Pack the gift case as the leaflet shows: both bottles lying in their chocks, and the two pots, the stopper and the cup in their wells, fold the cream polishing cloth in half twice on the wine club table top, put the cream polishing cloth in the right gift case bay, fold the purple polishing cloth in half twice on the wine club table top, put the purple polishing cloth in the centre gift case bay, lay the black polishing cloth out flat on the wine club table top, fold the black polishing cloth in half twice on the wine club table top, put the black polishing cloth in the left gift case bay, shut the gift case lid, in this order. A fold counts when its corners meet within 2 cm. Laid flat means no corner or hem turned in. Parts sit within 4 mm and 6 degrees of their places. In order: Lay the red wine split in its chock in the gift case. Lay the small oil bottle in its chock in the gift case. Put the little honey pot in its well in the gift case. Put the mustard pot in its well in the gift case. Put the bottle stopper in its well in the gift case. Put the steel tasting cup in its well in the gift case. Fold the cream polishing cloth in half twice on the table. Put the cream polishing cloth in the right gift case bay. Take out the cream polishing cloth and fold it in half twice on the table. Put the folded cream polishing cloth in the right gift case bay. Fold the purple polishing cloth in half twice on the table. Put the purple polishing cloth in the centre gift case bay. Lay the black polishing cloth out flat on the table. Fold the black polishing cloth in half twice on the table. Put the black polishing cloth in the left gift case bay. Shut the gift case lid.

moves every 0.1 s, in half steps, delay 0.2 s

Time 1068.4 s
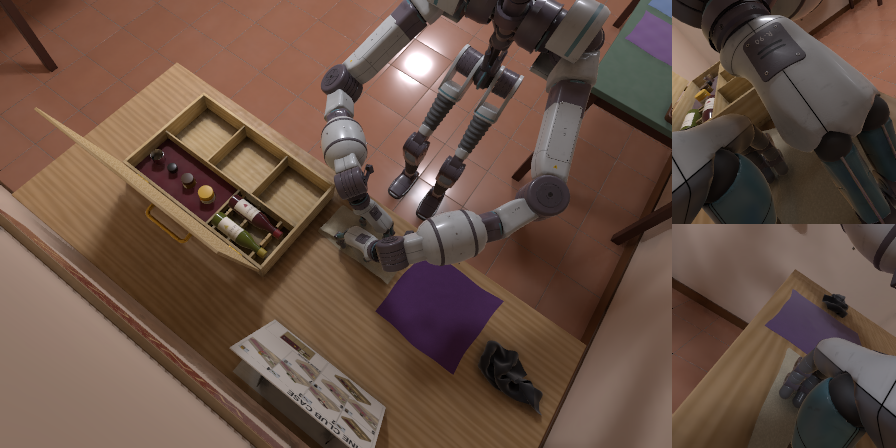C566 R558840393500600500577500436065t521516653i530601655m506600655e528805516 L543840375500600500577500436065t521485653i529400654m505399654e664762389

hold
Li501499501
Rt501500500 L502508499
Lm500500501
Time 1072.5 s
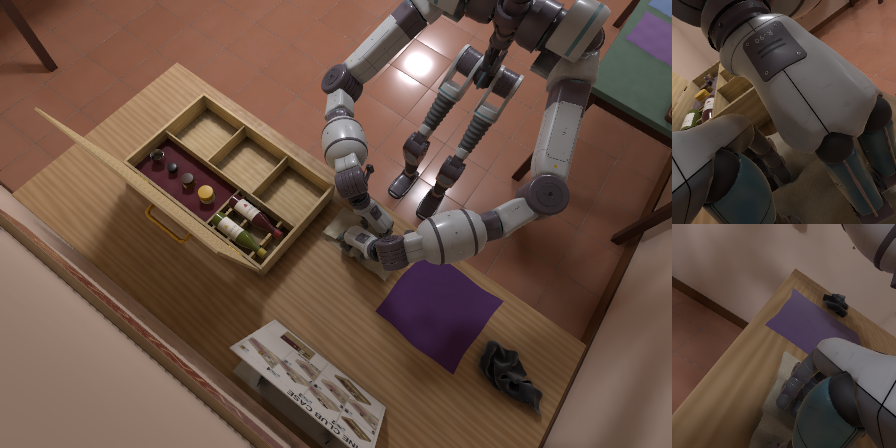C566 R558840393500600500577500436039t521524653i530584654m506584654e528805516 L542840375500600499577500436035t521472653i530414655m506418654e663762389

Rt501506500i500496500m500495500 Lt500495500i500507500m500505500
Rt501506500i500496500m500495500 Lt500495500i500507499m500505500
Rt500506500i500496500m500495500 L502508496t500495500i500508499m500505500
Rt500506500i500495500m500495500 Lt500495500i500507500m500505500
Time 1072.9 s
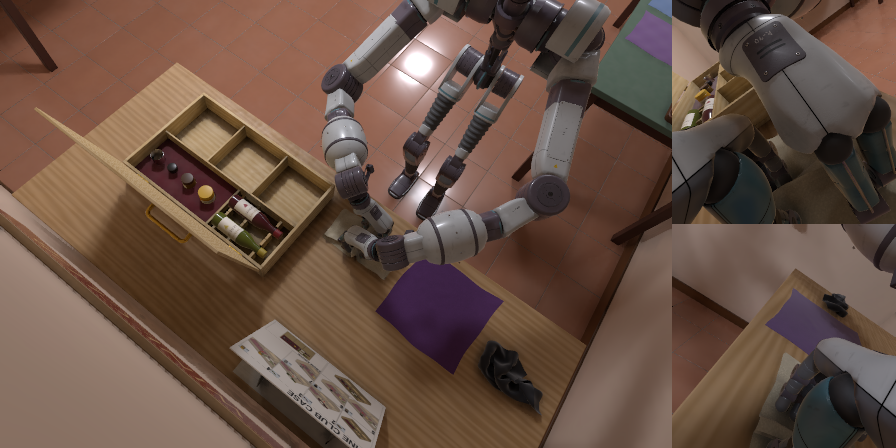C566 R558840393499600500577500436031t521528653i530579654m506579654e528805516 L542840375500600499577500436023t521466653i529422655m506424654e664762389

R500506500t500507500i500495500m500495500 L500508497t500494500m500505500
Rt501507500i500495500m500495500 Lt500494500i500506500m500505500
R499508498t501507500i500495500m500495500 Lt500494500i500507500m500505500
Rt501507500i500495500m500495500 L503510498t500494500i500507500m500505500
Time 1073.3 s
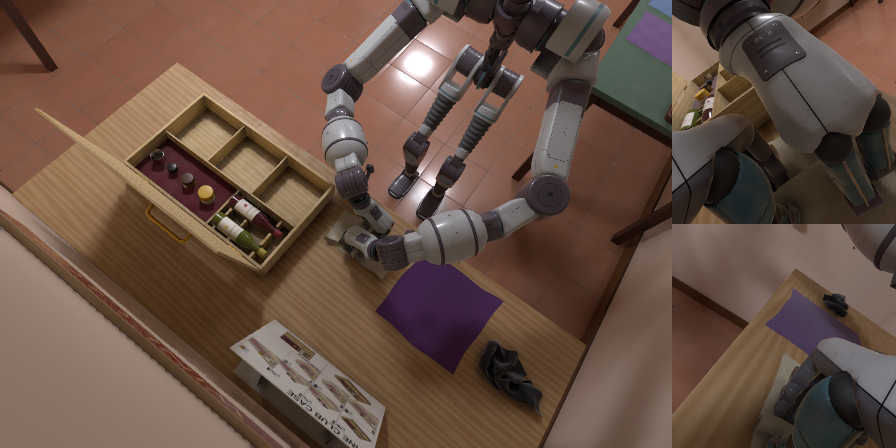C566 R558840393499600500577501436020t521533654i530574655m506572654e528805516 L542840375500600499577499436011t522461654i529429655m506430655e664762389

Rt501507500i500495500m500495500 Lt499493500i500508499m500506500
Rt500507500i500495500m500495500 Lt499492499m500506499
Rt500508499i500494500m500495500 Lt500492498i500507498m500503499
Rt500503499i500494500m500495500 L502510496t500486495i500510496m500505497
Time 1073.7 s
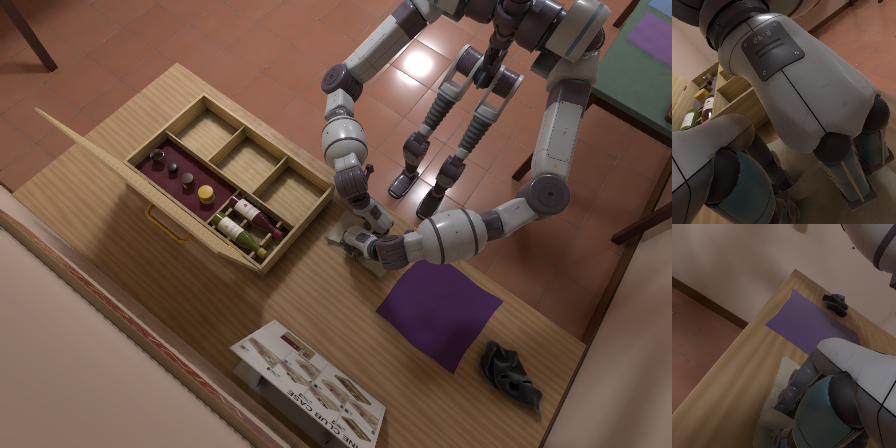C566 R558840393500600500577500436009t521539654i530569655m506567655e528805516 L543840375500600499577499436002t522457654i530435656m506434656e664762389

R500508500t501505499i500497499m500499499 Lt501481494i499514495m500507497
Rt501511497i500495497m500497498 L500508497t501480494m501507497
R498510501503500500500t502517496i500493497m500496498 Lt501481494
Rt502520495i500492497m500495498 Lm501506497
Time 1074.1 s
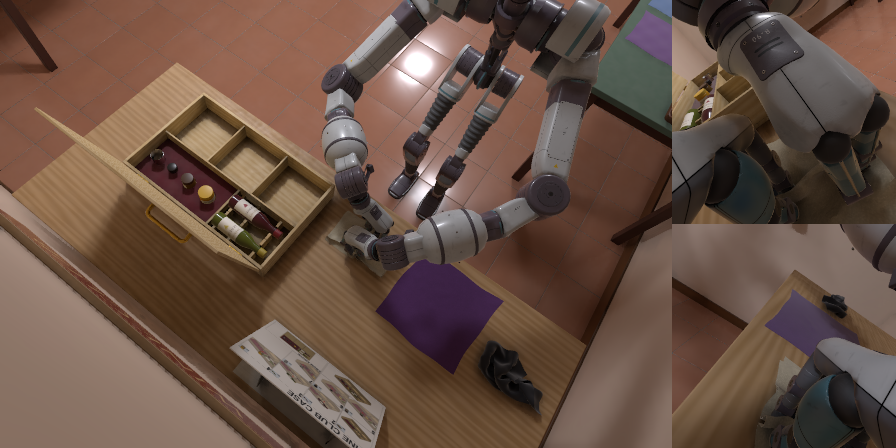C566 R558839393500600500577500436002t521540654i530563655m506563655e528805516 L543840375500600499577499436000t522456654i530436655m505436655e664762389

R499508498 L500510497
Rt502519495m501494498
Rt502519494i499492497 L500508497
hold
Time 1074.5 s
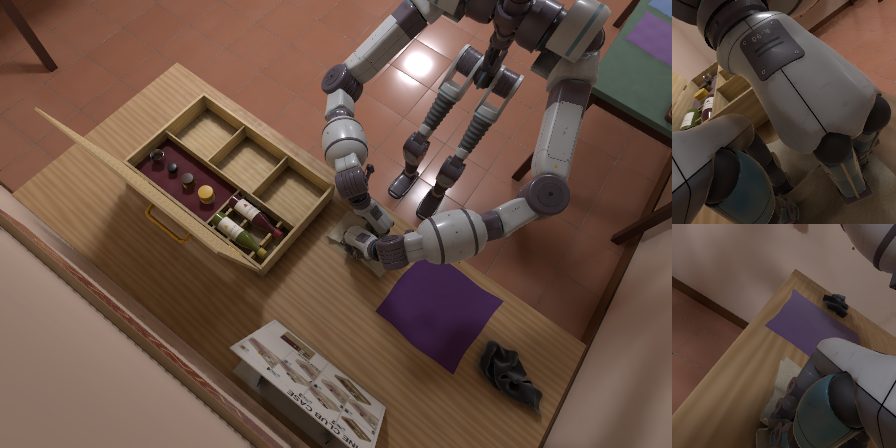C566 R558839393500600500577501436000t520543654i530560654m505562654e528805515 L543840375500600499577499436000t522457654i529437655m506437655e664762389

Rt502519494
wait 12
R498504501 L500502497502502499500
R500496503 L499496496
R500488503 L499486496503500500500
R500478503 L499476496
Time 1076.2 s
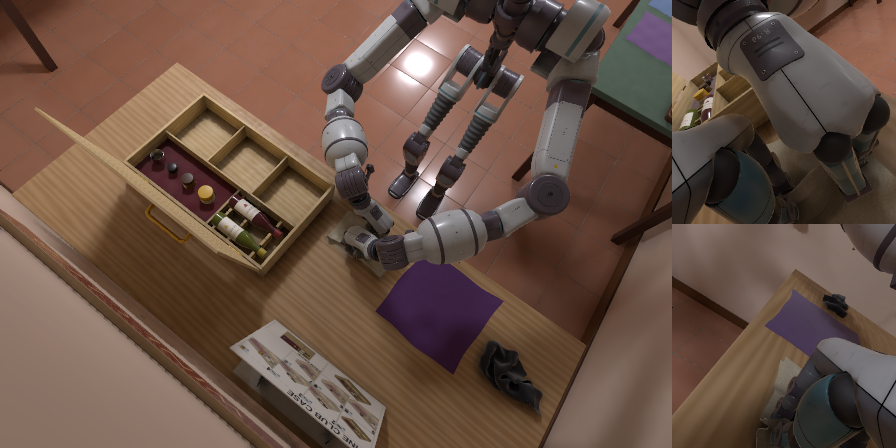C566 R558839393500600500577501436000t520544654i530561654m506562655e527805515 L543839375501600499576499435000t522457654i529437655m506437655e663762389

R500468503 L500468497501500502500
R500464503 L500462497
R500464503499498498500 L500462497
R500464503 L500462497500498500500e507476493
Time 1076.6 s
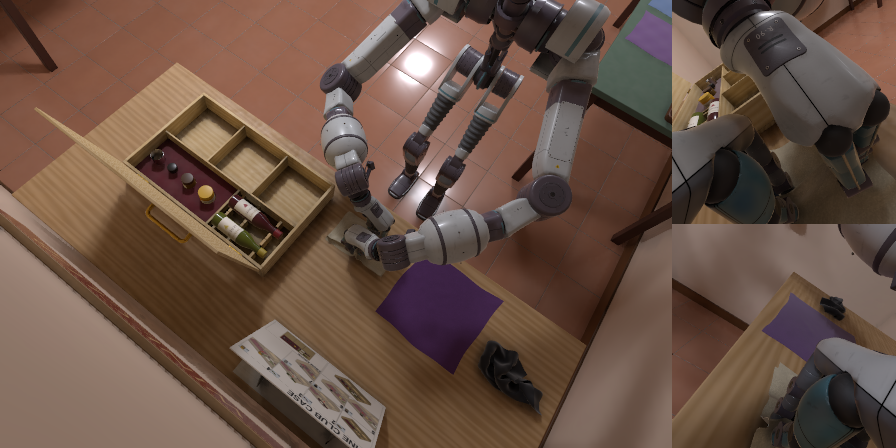C566 R558834393500600500577501436000t520544654i530561654m506561655e526804515 L543834375500600500577500436000t522456654i529437655m506437655e664761388

R500470503502498499500 L500468497
R501478502 L499476498500498500500
R501490502 L499490498
R501498502500500500500
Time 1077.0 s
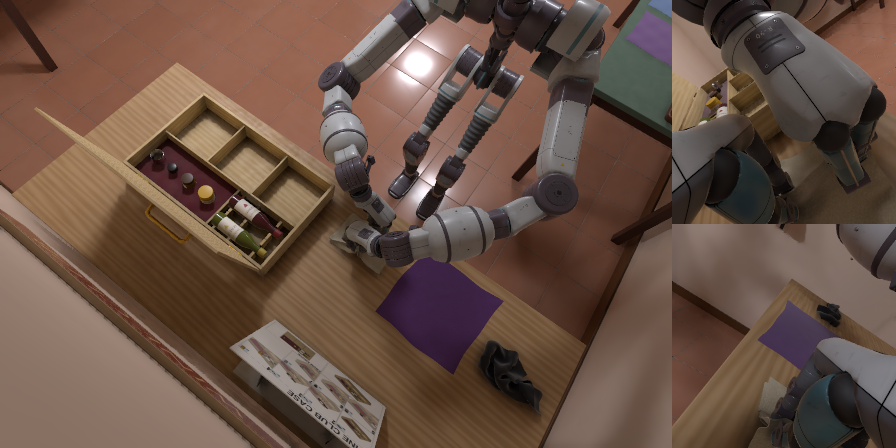C566 R558827393500600500578500437000t520544654i530561654m506561655e525801514 L543827375500600500577500436000t522456654i529437655m506437655e666757387

hold
L499498498
Rm500495497
hold
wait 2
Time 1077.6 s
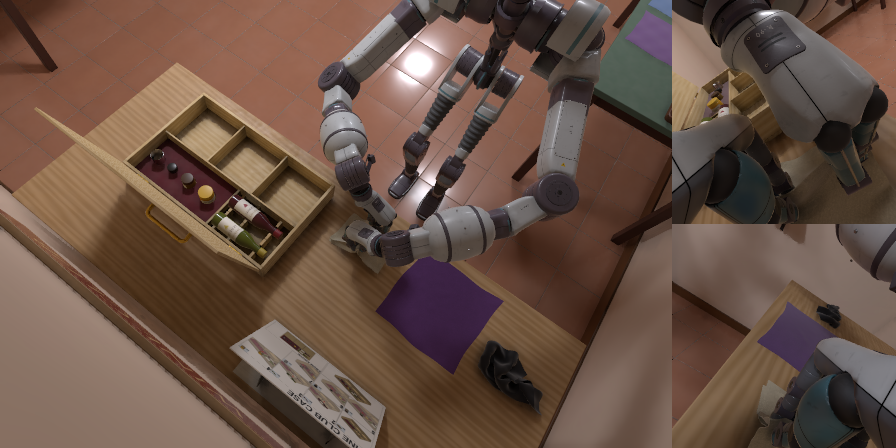C566 R558826393500600500578500437000t520544654i530561654m506561655e525800514 L543827375500600501577500437000t522456654i529437655m506437655e666756387

R500492503 L497486500
R498480504 L497472502
R495466504500498500500 L497458502500498500500
R495460504 L498454504
R494456505 L497450507500498500500e507472493
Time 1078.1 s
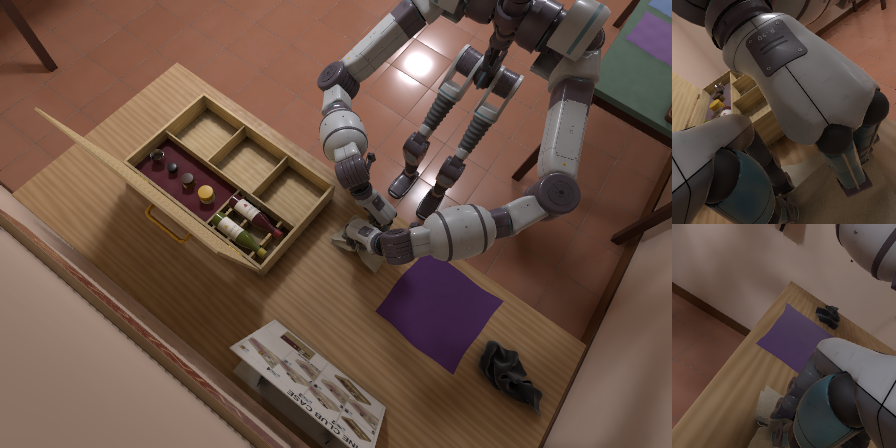C566 R557823394500600500578500437000t519544654i530561654m506561654e524800514 L542823375500600501578500437000t522456654i529437655m506437655e666755386

R492456503 L496452508e507470493
R491458504500498500500 L493452507500498500500e501472494
R489456505 L487456509e496478498
R486456508 L485454511e492478499
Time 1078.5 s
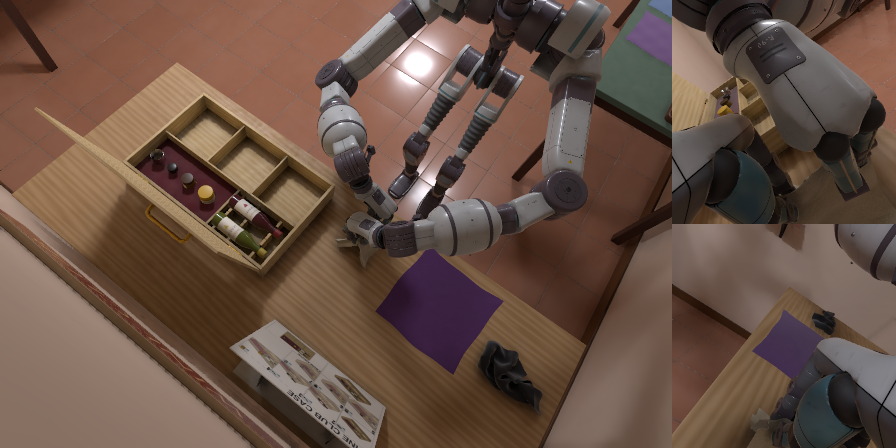C566 R556814394500600500578500438000t519544654i530561654m506561654e522797512 L542813376500600500578500438000t522456654i529437655m506436655e667750385

R484460512 L487460512e492480499
R482460513 L485458511e490480500
R484462512 L484460512e488480501
R487470509 L487468509e491484501
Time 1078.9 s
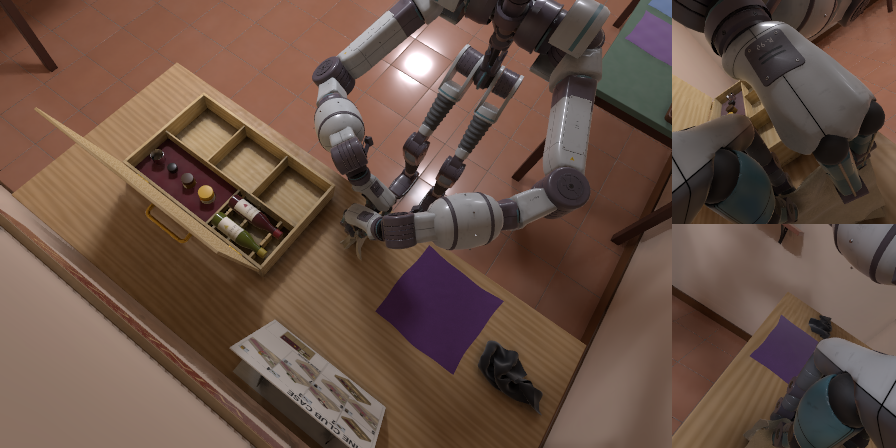C566 R553806396500600500579500439000t520544654i530561654m506561654e519793512 L539804378500600500579500438000t522456654i529437655m506436655e666746384

R490480507 L492480506e494490502
R495490504 L496490501
hold
L500502500
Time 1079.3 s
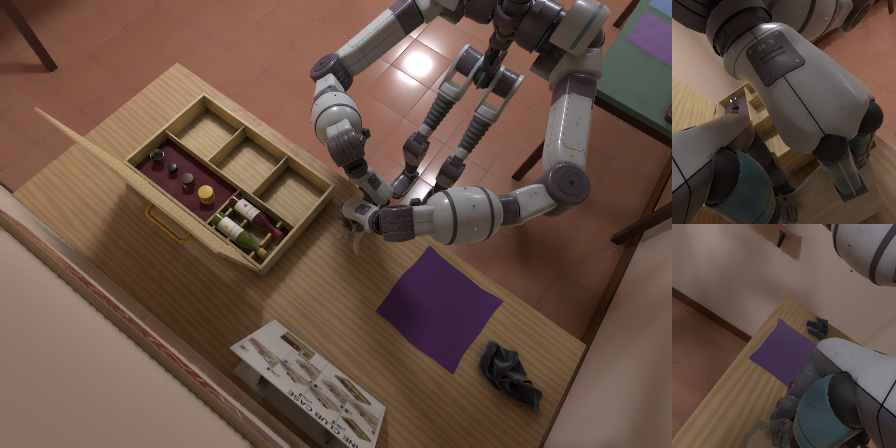C566 R551800398500600500579500439000t519544654i530561654m506561654e517790512 L537798380500600501579500438000t522456654i529437655m506436655e664742384

hold
hold
hold
hold
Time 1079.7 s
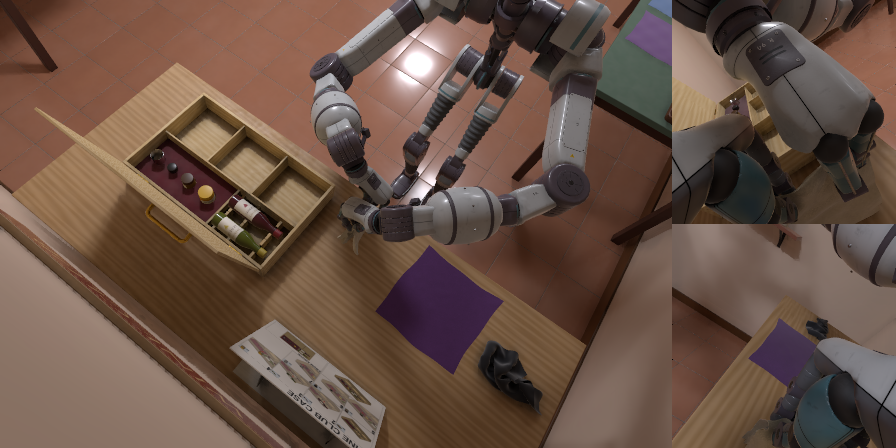C566 R551800398500600500579500439000t519544654i530561654m506561654e517790512 L537798380500600501579500438000t522456654i529437655m506436655e663742385

hold
hold
hold
hold
